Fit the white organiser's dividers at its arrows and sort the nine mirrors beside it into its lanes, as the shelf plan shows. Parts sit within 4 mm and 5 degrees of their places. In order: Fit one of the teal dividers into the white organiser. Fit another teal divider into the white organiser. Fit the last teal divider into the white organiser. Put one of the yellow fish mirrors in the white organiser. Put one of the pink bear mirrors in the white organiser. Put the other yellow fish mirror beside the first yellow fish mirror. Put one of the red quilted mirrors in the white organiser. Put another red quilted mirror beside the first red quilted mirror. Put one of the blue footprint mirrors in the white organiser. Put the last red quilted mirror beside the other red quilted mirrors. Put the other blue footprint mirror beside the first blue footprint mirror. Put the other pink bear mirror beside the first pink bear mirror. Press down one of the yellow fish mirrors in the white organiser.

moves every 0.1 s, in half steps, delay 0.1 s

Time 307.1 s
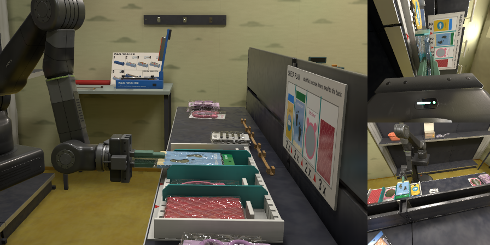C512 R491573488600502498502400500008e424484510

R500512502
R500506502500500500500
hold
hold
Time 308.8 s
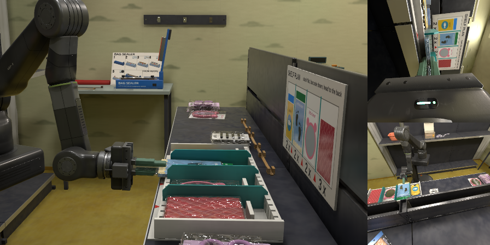C512 R491577487600503498503400500008e425486509

hold
hold
R498498502500500500506
hold
R500498502
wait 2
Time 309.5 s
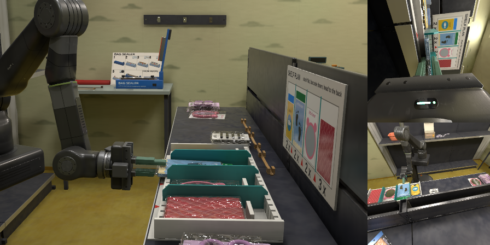C512 R491577487600503498503400500014e425486510

hold
R492498503
R484498503
R478498501
R476498500
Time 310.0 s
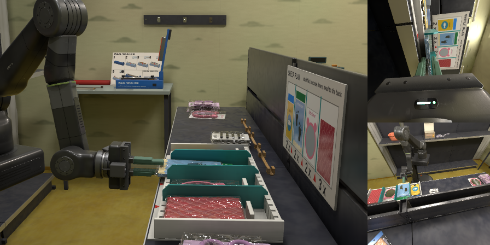C512 R489577487600503498503400500014e424486509

R474496502
R476496504
R482494503500500504500
R490490503500500506500
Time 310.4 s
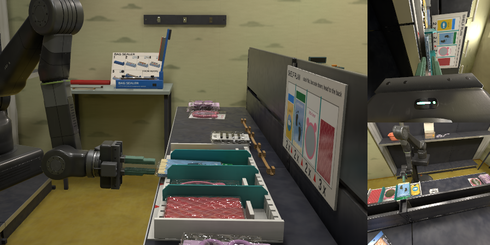C512 R484576487600505498505400500014e422484507

R496488504499500508500
R498488502499500510500
R500488500499500508500
R500490500502500506500
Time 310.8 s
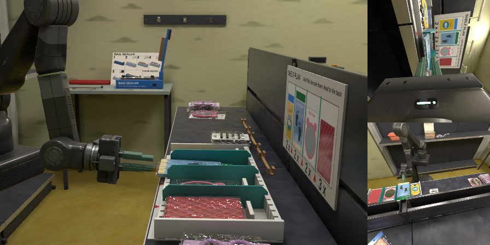C512 R484574487599511498511401500014e419479509

R500494502
R498496502500500502500
hold
hold
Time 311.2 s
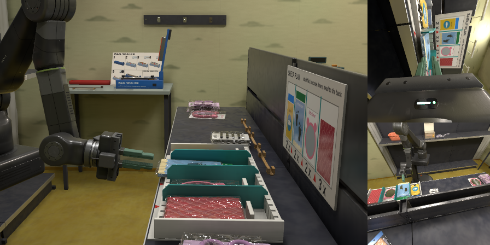C512 R483573487599513498513401500014e418477510

hold
R504498502
R508500503
R508500503
R508498503
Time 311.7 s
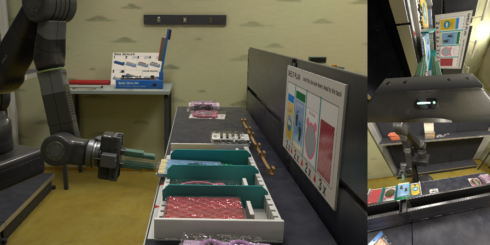C512 R485573487599513498513401500014e418478510

R508498501
R510500501
R510500501
R508498503
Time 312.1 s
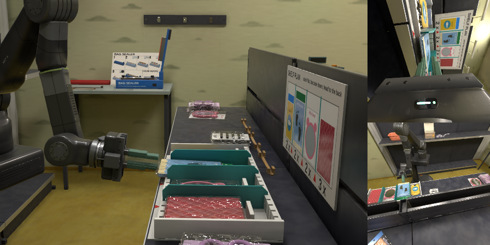C512 R487574487599513498513401500014e419478511

R510498503
R512498503
R512498503
R510498503
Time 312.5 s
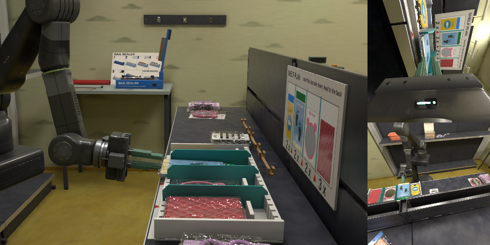C512 R490573487599513498513401500014e420478512

R510498503
R510498503
R510500503
R508500501
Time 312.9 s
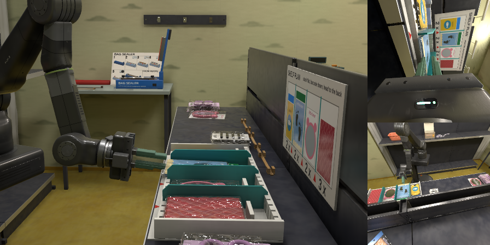C512 R492573487599513498513401500014e421479512

R508500501
R508498503
R510498503
R510498503
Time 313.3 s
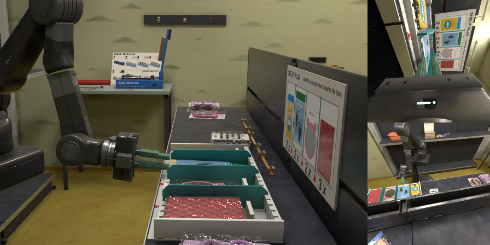C512 R494573487599513498513401500014e422479513

R510498503
R508498503
hold
hold
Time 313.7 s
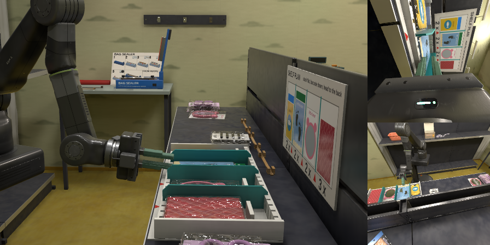C512 R496573487599513498513401500014e422479513

hold
R492494501
R484490505
R471486510
R467482516500500500503
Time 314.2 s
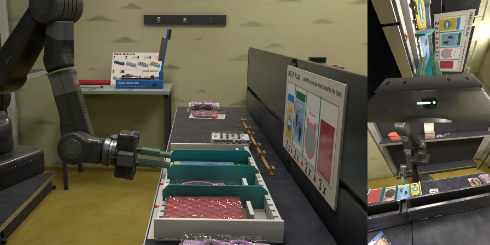C512 R493572488599513498513401500014e420477514

R472480532
R482482553500500502505
R495482580
R503482598500502502500
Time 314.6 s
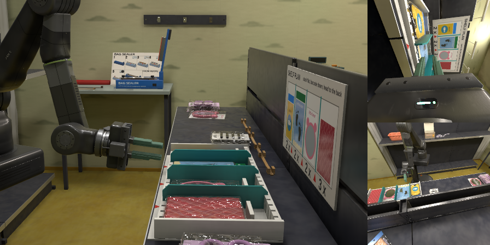C512 R488568498599514498514401499019e419471522

R511484605500502502500
R515486603500502504505
R515484601500502504500
R513480603
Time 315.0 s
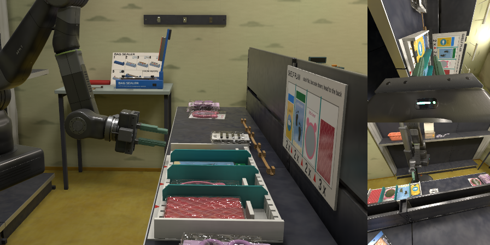C512 R491565521599516496516401499024e421466542

R509486603500502504500
R507492603500502506500
R509498605500502506500
R513500605502502506500
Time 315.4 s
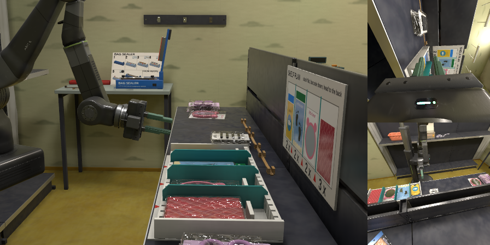C512 R493563543598519494519402499024e418462562

R517500605502502506500
R517500603500500506500
R519500604500500506500
R521498604502502506500
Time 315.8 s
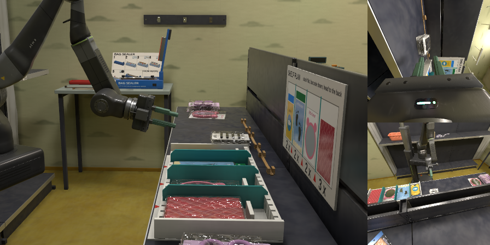C512 R497563566597524493524403499024e413460577

R519500604502502506500
R515500603502502506500
R513498603502502506500
R513496603500500506500
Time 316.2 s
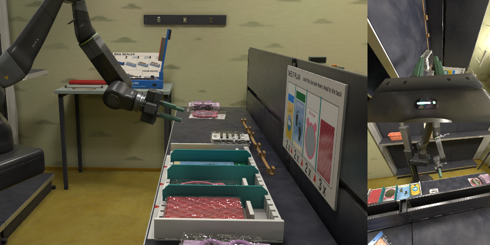C512 R501563589596528491528404497024e409460589

R513496601499500508500
R513496599501502508500
R515496601502502506500
R515498603502500506500
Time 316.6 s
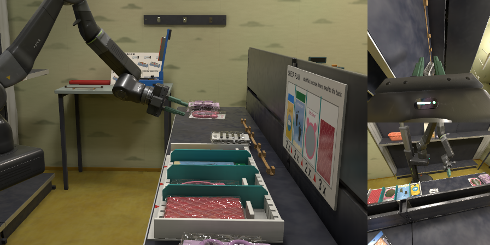C512 R505563611594533490533406497024e406462597

R517498603502500506500
R517494601502502506500
R515496601500502506500
R513500599500500506500
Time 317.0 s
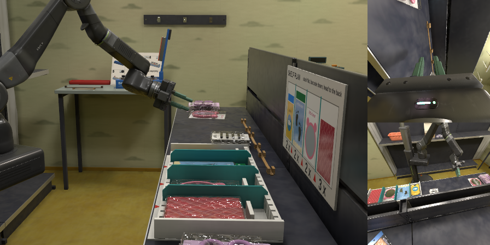C512 R509563634592537489537407496024e407467605

R513506597502500506500
R522506594502500506500
R534508592502500506500
R542510591502500504500
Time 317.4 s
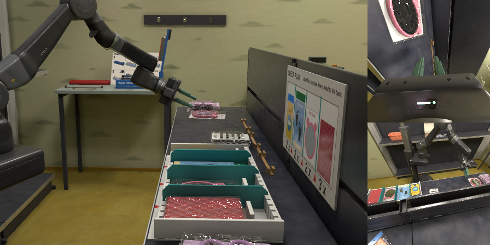C512 R514565655590542488542409495024e410476614

R544512585502498504500
R543512577502498504500
R534516558502500504500
R524520538
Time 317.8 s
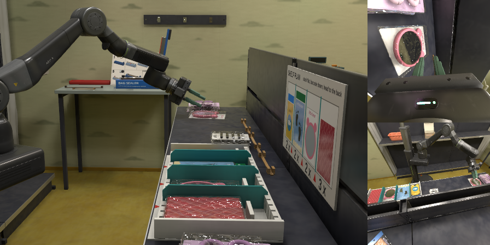C512 R523568672588545488545411494024e416490621

R511516519
R502512504
hold
hold
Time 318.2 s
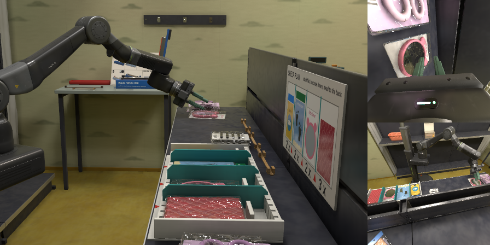C512 R525572674588545488545411494024e418494623

hold
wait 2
R496496496
hold
hold
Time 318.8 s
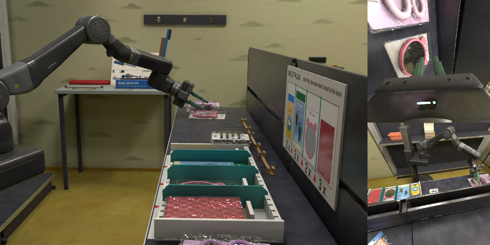C512 R525571674588545489545411494024e418493622

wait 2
R496500500
R498502500
R498504500
R498504500
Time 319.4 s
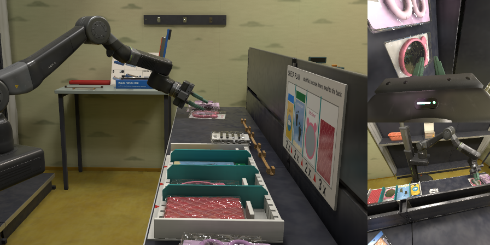C512 R525572674588545488545411494024e418494623

R498504500
R498504500
R498502498
R498502498
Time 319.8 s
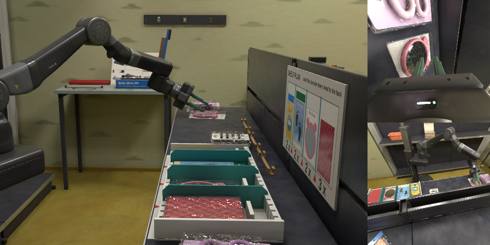C512 R525574674588545489545411494024e418495623

R498502500
R500504500
R500504498
R498498500500500500503
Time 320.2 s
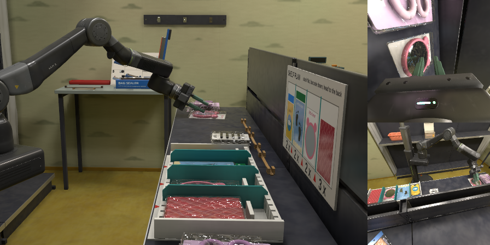C512 R525574674588545488545411494024e419495623

R498498500500500500503
hold
R496498498
R496500498
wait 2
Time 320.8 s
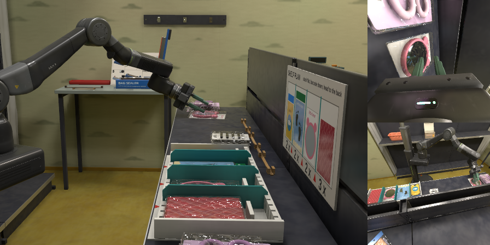C512 R525574674589545489545411494026e418495623

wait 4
R492500497
R486500499
R480500499
R480500499
R478500499
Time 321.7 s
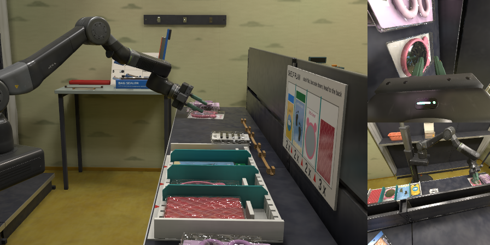C512 R523574674589545489545411494026e417493623

R478500499
R478500499500500502500
R478500499
R478500499
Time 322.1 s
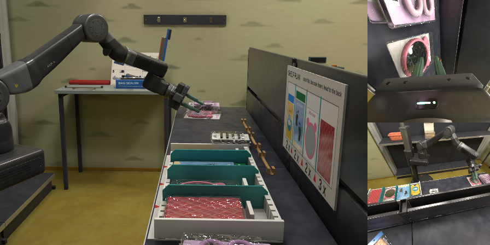C512 R519574674588545489545411494026e415491624

R478500499
R480500499
R480500499
R478500499
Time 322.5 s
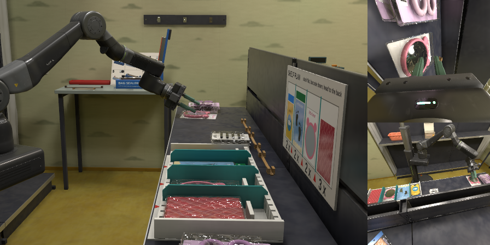C512 R515574674588545489545411494026e413489624

R478498499
R478500499
R478500499
R478498499
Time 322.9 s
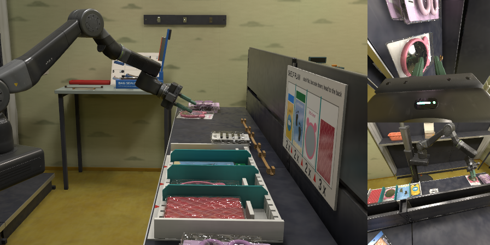C512 R511574674588546489545411494026e411487624

R480500499
R480500499
R478498499
R478498499
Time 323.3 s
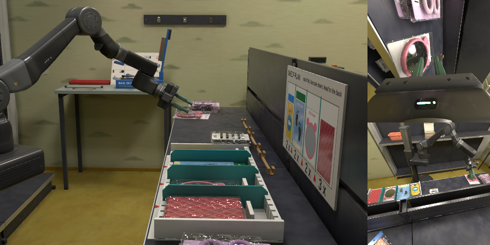C512 R507574674588545489545411494026e409485625

R478500499
R480500499
R480500499
R482498499
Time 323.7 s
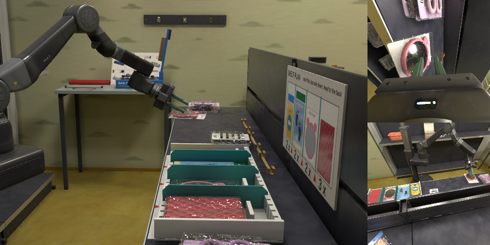C512 R503574674588546489545411494026e407483625

R484498499
R490500499
hold
hold
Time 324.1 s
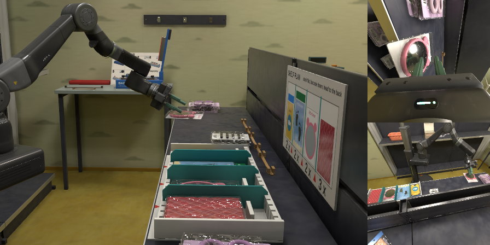C512 R501574674588546489545411494026e406483625

R496494500
R494488500500500498500
R486484501498500494500
R474484504499500488500
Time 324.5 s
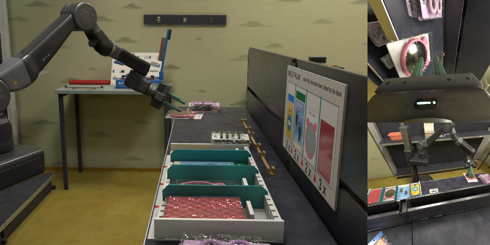C512 R499572674589544488544410495027e405482625

R460488505497500482500
R447494506497500478500
R443496508496500476500
R443496508496500474500
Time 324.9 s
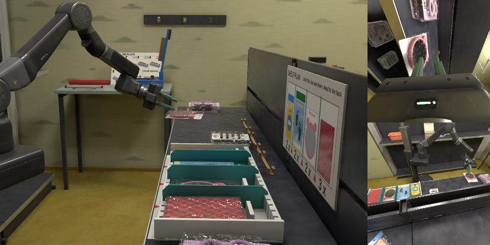C512 R489571675595530488529405497027e398482631

R447498508498502474500
R455500507498500476500
R472512504497500480500
R486526501497500484500
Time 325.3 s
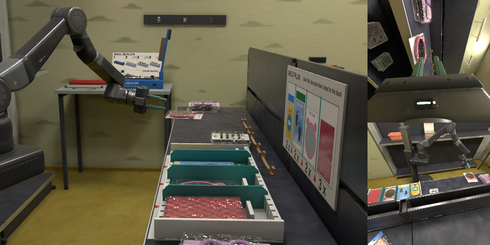C512 R480572677598513488512401498027e393487638

R496532500497502486500
R496532498499500486500
R496528498499500488500
R498520498499500492500
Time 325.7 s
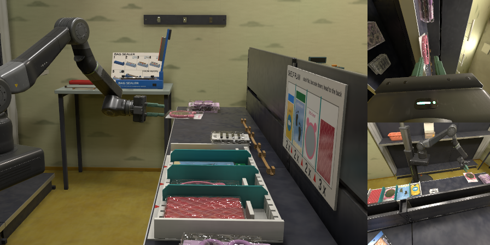C512 R480579677599503487503400500027e394496643

R500510498
R498502498500500498500
hold
hold
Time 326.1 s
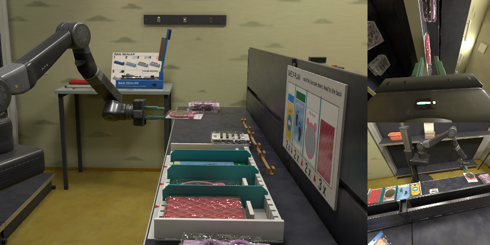C512 R480580677599500487500400500027e394499644

hold
hold
R500498498
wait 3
R500500498
R504500498
R506500498
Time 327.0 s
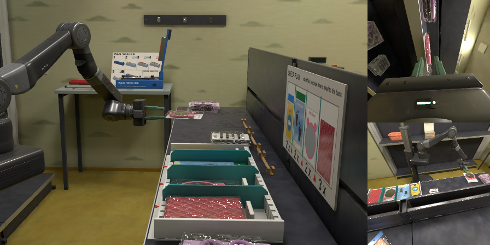C512 R480581677599500487500400500027e395499644

R508500497
R510500497
R512500495
R512498495
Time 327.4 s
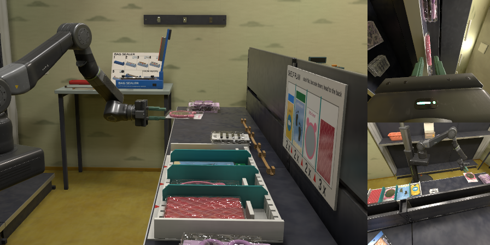C512 R482581677599500487501400500027e396500644

R510498497
R508500499
R506500498
R506498498
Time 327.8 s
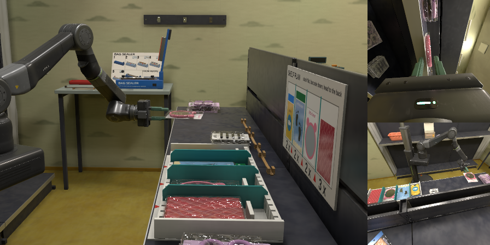C512 R485581676599500487500400500027e398500643

R508498499
R508498497
R508498497
R508498499
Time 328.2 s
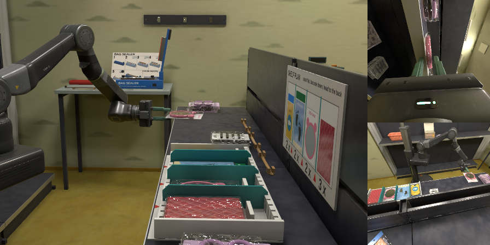C512 R487581676599500487500400500027e399501643

R508500499
R506498498
R506496496
hold
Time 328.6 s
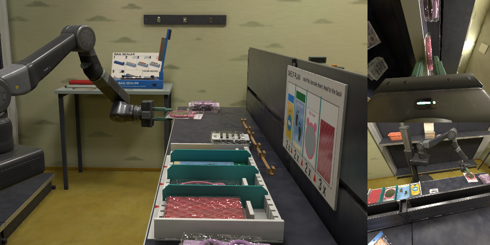C512 R489581676599500487500400500027e400501642

R500496498
hold
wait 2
R498498500500500500495
hold
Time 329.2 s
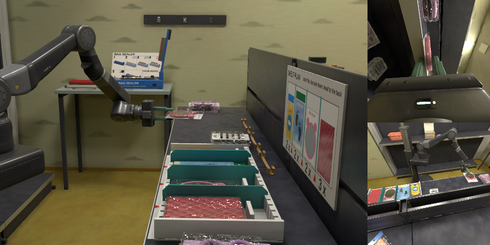C512 R489581676599501487501400500027e400501642

hold
R498498498500500500495
hold
R500498498500500498495
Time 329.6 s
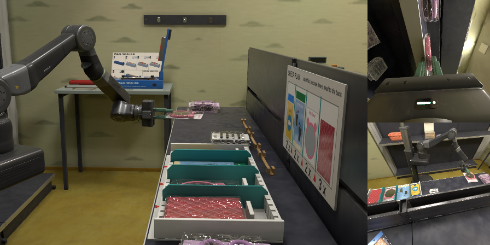C512 R489581676599501487501400500016e400501642

hold
R498498498500500500495
hold
hold
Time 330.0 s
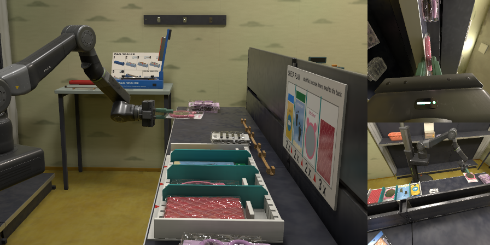C512 R489581676599500487500400500014e400501642

hold
R498490498
R498482498
R498468498
R496458496
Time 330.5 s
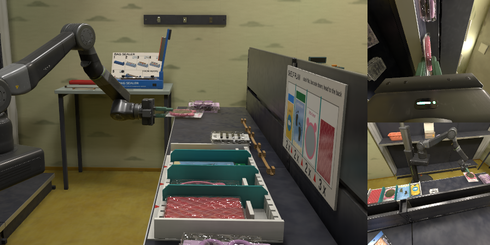C512 R489578676599500487500400500014e399498641

R498452494
R499452490
R500458474
R501464450
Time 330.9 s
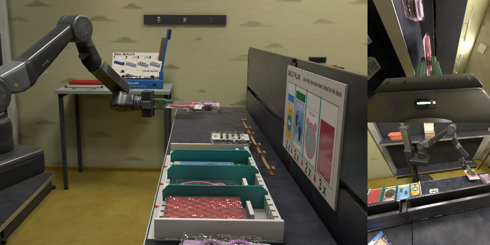C512 R489568673599501488501400500014e398490637

R507470424500498498500
R510474406
R509482400500498500500
R507488400500496500500
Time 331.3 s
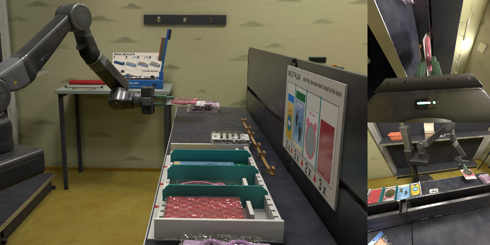C512 R491563654599500489500400500014e400480628

R507492400
R505496400
R501494400
R499494400500500498500
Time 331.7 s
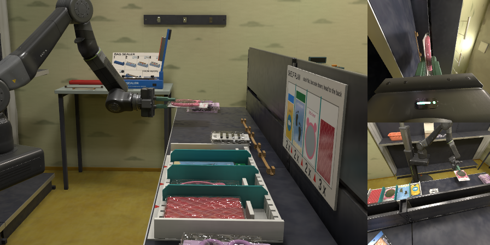C512 R493562633600500491500400500014e404475619

R497496398
R493500395500500500500
R493500395500498500500
R493498395
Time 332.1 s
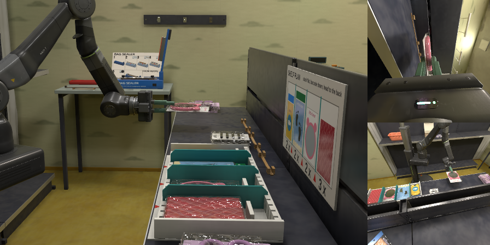C512 R492562610600500493500400500014e409471609

R493498395
R493498397
R495498397
R495496397500500498500
